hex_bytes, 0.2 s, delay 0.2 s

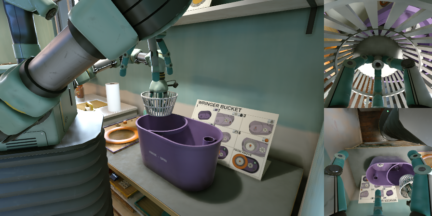R -35 53 508, 0 100 0, -25 0 97, 142, tips 0 -82 147, 71 41 147, -71 41 147. L -17 270 866, 0 100 0, 77 1 -64, 22, tips 0 19 145, 17 -10 145, -16 -9 145. Base. Camera 1332, 0 29 96, 100 1 0

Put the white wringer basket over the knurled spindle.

8007FB8008008008000008008008008008008008008008007DF82F8CD800800800F3C800800800800800800800800800800800800
